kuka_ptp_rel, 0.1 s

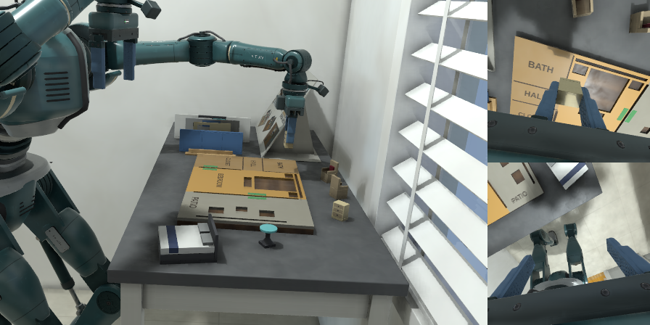R joints 109 41 -65 116 -58 115 -95, 316 -156 323, 0 0 -100, 0 -100 0, 110. L joints 97 36 -98 55 -83 90 -145, 599 319 126, -1 0 -100, 28 -96 0, 31. Torso joints 330. Base. Camera 782 -1061 487, -21 93 -31, 97 24 7

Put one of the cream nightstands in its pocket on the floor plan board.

R: PTP_REL {A1 -0.06, A2 0.08, A3 0.00, A4 0.00, A5 -0.04, A6 0.00, A7 -0.10}
L: PTP_REL {A1 -1.63, A2 -1.30, A3 -0.15, A4 -1.50, A5 -0.31, A6 -1.31, A7 -0.50}
L: GRIP(20.9)
